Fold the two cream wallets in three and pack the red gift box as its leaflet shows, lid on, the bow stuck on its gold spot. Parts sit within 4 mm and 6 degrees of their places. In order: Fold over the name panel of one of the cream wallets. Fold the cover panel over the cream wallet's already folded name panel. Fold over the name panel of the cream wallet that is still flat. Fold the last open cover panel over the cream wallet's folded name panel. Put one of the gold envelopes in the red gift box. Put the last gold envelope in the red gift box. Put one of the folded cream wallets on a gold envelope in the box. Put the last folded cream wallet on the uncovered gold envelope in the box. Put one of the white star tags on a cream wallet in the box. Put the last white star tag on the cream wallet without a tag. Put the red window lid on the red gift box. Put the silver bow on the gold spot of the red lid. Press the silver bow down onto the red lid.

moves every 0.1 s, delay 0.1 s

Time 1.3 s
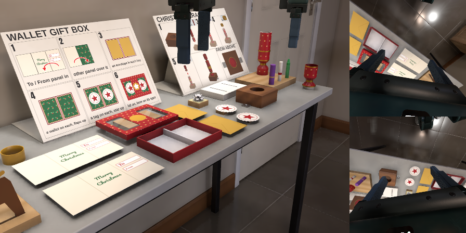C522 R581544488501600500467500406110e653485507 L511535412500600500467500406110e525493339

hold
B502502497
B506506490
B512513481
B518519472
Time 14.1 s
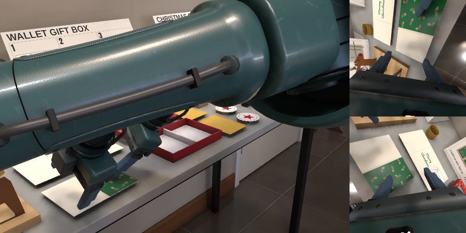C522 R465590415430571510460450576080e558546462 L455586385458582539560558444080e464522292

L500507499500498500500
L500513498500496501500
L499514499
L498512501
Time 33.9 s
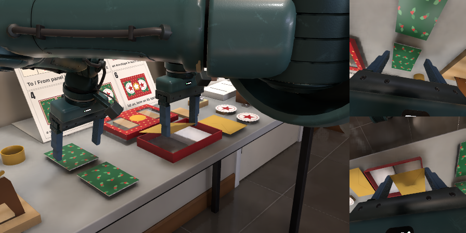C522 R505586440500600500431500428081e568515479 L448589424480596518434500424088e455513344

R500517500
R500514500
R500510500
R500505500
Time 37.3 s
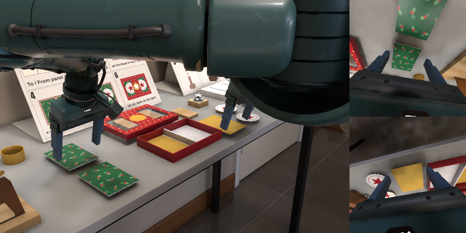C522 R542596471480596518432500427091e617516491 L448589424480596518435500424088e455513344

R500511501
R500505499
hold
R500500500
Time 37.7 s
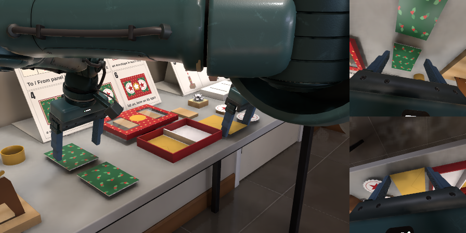C522 R543599471480596518432500427091e617518491 L448589424480596518435500424088e455513344

R500500500500500500494
hold
R500500500
hold
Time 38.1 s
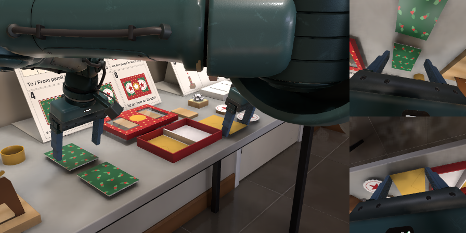C522 R543599471480596518432500427085e617518491 L448589425480596518435500424088e455513344

R500500500500500500493
hold
R500499500
R500493500
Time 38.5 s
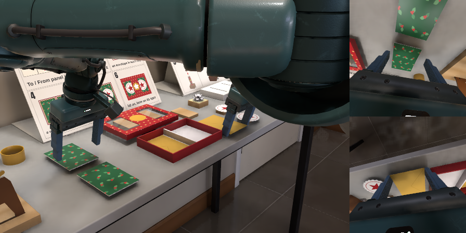C522 R543599471480596518432500427082e617518491 L448589424480596518435500424088e455513344

R498486499500500500496
R491477494498500498500
R481471488496500495500
R470473480493500492500
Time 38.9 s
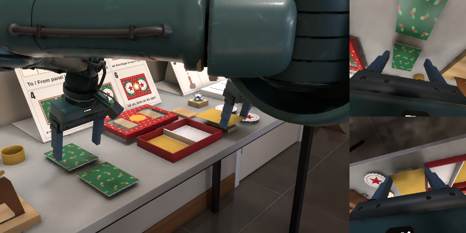C522 R540591469482597516432500427081e616515491 L448589425480596518435500424088e455513344

R463479474490500490500e446487497 Le499500500
R462485473490501490500
R466489476491501491500
R479500485494500495500
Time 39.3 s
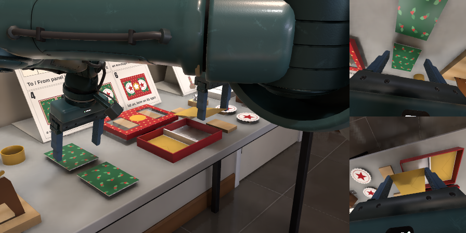C522 R524583458496600504431500428081e594510490 L447589424480596518435500424088e455513344

R491510493
R498509499500500500500
hold
hold
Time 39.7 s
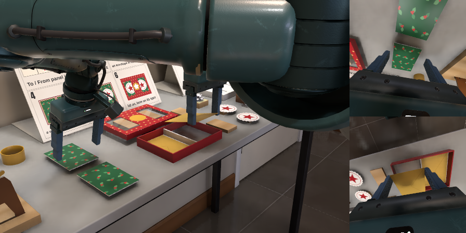C522 R520585456500600500431500428081e586512488 L448589425480596518435500424088e455513344

hold
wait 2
R501505500 L500504500
R501510501 L501509500500501500500
R501515501 L502515501
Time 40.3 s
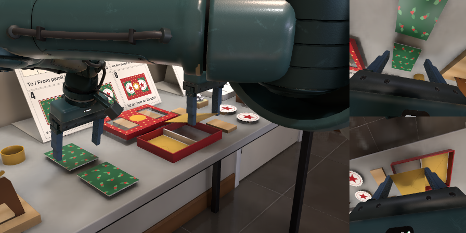C522 R521586456500600500431500427081e586512488 L448590424480596518435500424088e455513344

R501517501 L502518502500502500500
R500515500 L502516501
R500511500 L500510501
L500505500
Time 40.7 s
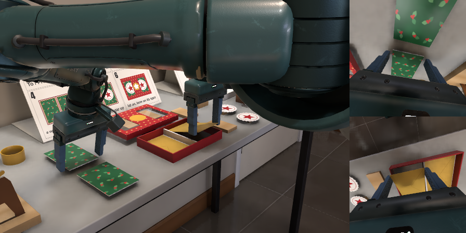C522 R521593456500600500431500427081e586516488 L448597425480596518433500426088e455517346

R500502500
hold
L500500500500501500491
hold
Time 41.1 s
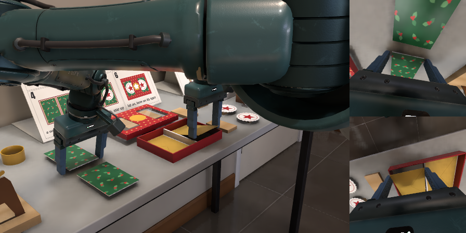C522 R521594456500600500431500428081e586517488 L448598425480596518433500426088e455517346

hold
hold
R500500500499500500514 L500500500500499500493
R500500500499500500509
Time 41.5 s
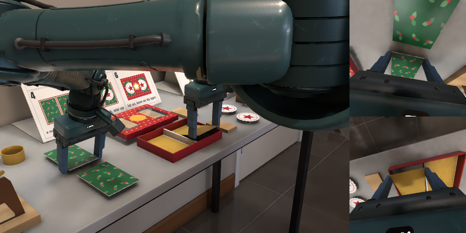C522 R521594456500600500431500428081e586517488 L448598425480596518432500427079e455517345

hold
hold
L500500500500501500495
hold
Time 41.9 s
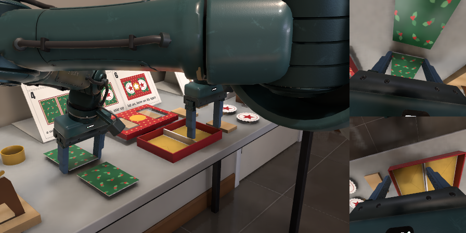C522 R521594456499600500431499428090e586517488 L448598425480596518432500426076e455517346

hold
R500494500 L500494500
R501487501500501500503 L503488502
R507483507500506500500 L514484507499500499500
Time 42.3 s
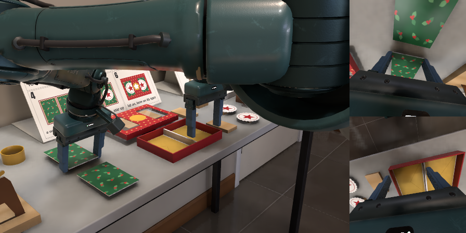C522 R521591456499600499431499428093e587516488 L449596425480596518432500427076e455516345

R513484514500511499495 L527484512498500498500
R518491520500514500500 L538488517497500497500
R522499523500517500497 L544493520496500496500
R524502524500518500500 L548495522496500496500
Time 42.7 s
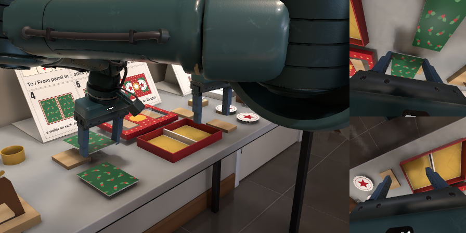C522 R527587463499600500419499441086e593513490 L461591431484597515432500427076e456514351

R523503524500518499500e528497504 L548496522496501496500
R522502523500518499500 L547496521496501496500
R522502524500519500496 L548495521497500496500
R523503524500518500500 L548495522497500496500
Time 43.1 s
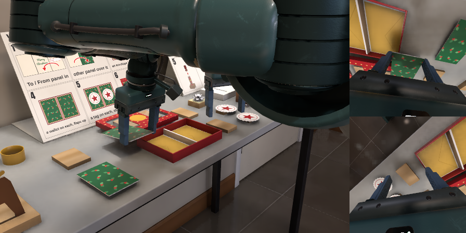C522 R538588474500600500405500469082e609513491 L485588442490599509432500427076e464514369

R523503524500518500500 L547495522497501496500
R523502524500518500500 L547495522496501496500
R523502523500518500500 L547495521497500496500
R521502522500517499500 L544495519497500496500
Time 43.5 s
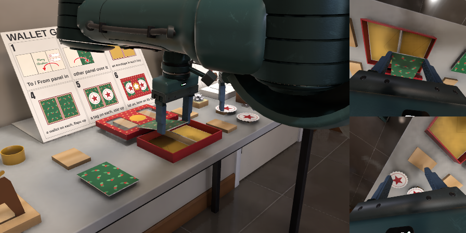C522 R547589483499600500400499492082e619514491 L503586450496600504431500427076e472515380

R519502519500515499503 L538496517497500497500
R513502513500510500500 L527498513498500498500
R508501509500506500494 L516499507
R503500504500503500500 L507499503500501499500
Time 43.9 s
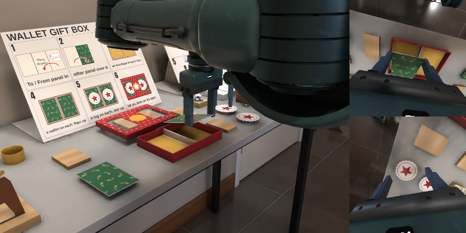C522 R555590491500600499401500513084e627514489 L518585457500600500431500427076e484517392

R501500501
hold
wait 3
L500504500
L500509499
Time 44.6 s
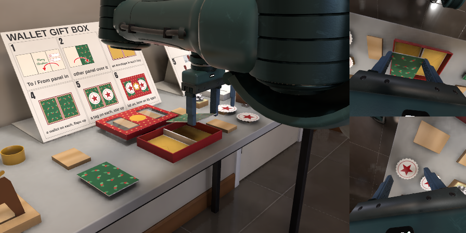C522 R555590491500600499401500514079e628514489 L519585457500600500431500428076e484517392

L500514499
L500516499
L501513500
L501510500
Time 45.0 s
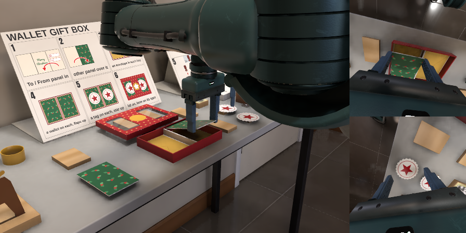C522 R555590491500600499401500513079e628514489 L519591457500600500431500428076e485520392

L500506500
L500502500500500500514
L500500500500500500508
hold
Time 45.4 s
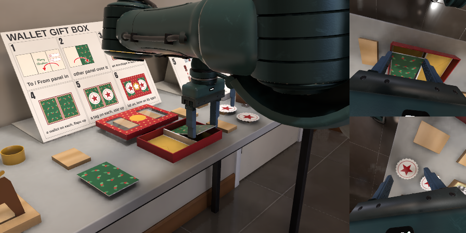C522 R555590491500600499401500513079e628514489 L519593457500600500431500428076e485521392

hold
hold
hold
L500494500
L498488498
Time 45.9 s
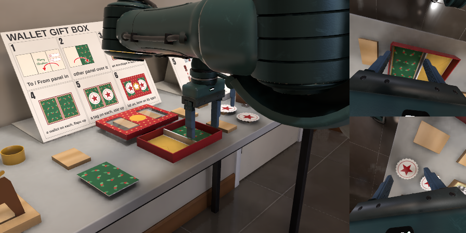C522 R555590491500600499401500513079e628514489 L519593457500600500431500428084e485521392

L492484490501500501500
L484484481502499502504e478483483
L476490472503499503500
L471498465503499504500
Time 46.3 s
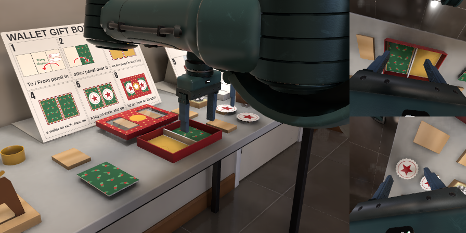C522 R555590491499600499401500513079e628514489 L514586451498600502431500427088e480516388

L469503462503499504500
L468503461503499504500
L469503461503499504500
L469502462503499504500
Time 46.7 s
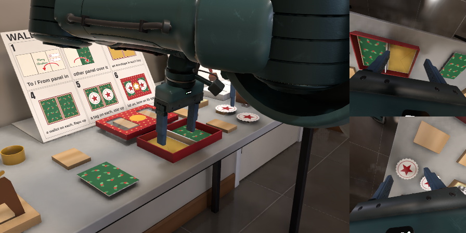C522 R555590491499600499401500513079e628514489 L501587434492599508432500426088e466512372

L468503461503499504500
L468503461503499504500
L469503461503499504500
L470503463503499504500
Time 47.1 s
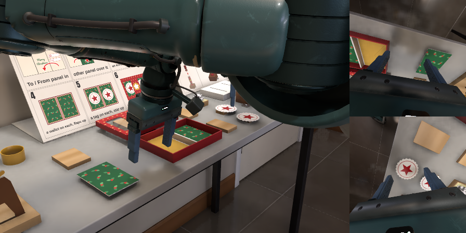C522 R555590491499600499401500513079e628514489 L487588417485598513433500425088e457511353

L472502466503499503500
L475502470503499503500
L483502479e499498472
L490501487501500502500e500495484
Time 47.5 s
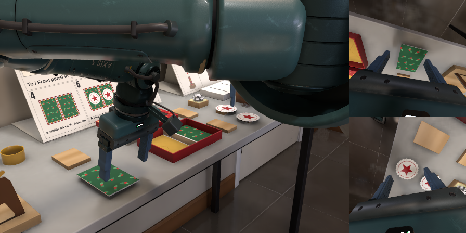C522 R555590491499600499401500513079e628514489 L475589402480596518434501425088e453510330

L495500494e501498495
hold
hold
hold
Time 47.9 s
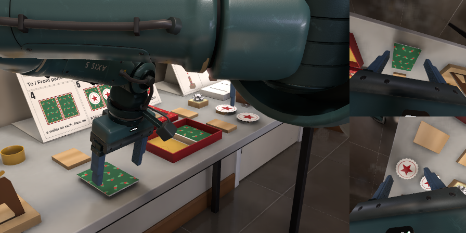C522 R555590491499600499401500513079e628514489 L473589401479596518434500425088e454509328

L500504501
L500509501500501500500
L500515501500502500500
L501518501500502500500
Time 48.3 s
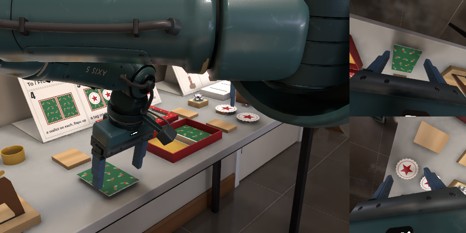C522 R555590491500600499401500513079e628514489 L473592401479596518433500425088e453510329

L502516502500502500500
L501511501
L500506500
L500502500
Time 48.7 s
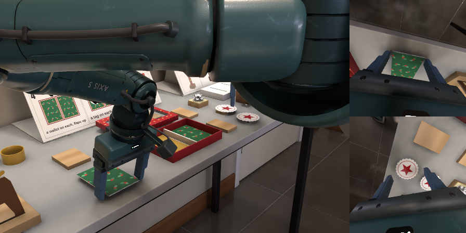C522 R555590491500600499401500513079e628514489 L474598401480596519432500427088e453514331

hold
L500500500500500500491
hold
hold
